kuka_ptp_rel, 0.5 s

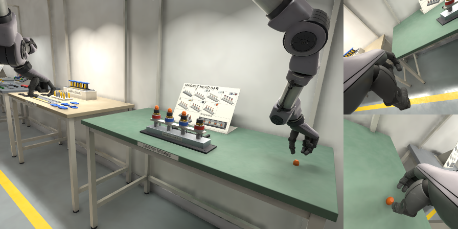R joints -39 47 62 13 -40 118, 54 -756 923, 0 1 -100, -25 -97 -1, 35, tips 15 22 124, 23 72 125, 5 72 125, -11 40 66, -27 37 59. L joints 32 6 67 32 -73 -47, 627 249 1066, 0 0 -100, -74 68 0, 26, tips 16 -18 109, 23 -75 110, 5 -43 74, -11 -40 66, -27 -38 59. Torso joints 717. Base. Camera -463 45 1235, 90 -38 -23, -38 -93 5

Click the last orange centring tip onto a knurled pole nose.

R: PTP_REL {A1 5.12, A2 -3.00, A3 -6.01, A4 -1.93, A5 2.07, A6 -3.25}
R: GRIP(35.6)
L: GRIP(26.3)
